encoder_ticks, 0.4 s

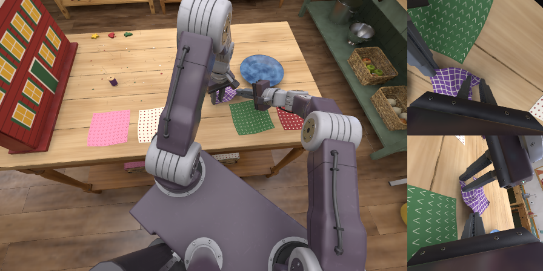R joints -29 73 61 84 43 -18, 509 264 31, 8 83 -56, 27 52 81, 2. L joints 20 41 105 0 33 46, 421 322 14, 1 1 -100, -91 41 -1, 24. Torso joints 607. Camera -11 40 698, 34 28 -90, 64 -77 0
1719,2876,2744,3003,2542,1841,2,2279,2520,3240,2044,2425,2566,24,607

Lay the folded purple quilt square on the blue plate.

1719,2876,2743,3000,2542,1843,0,2298,2510,3273,2048,2401,2545,42,607
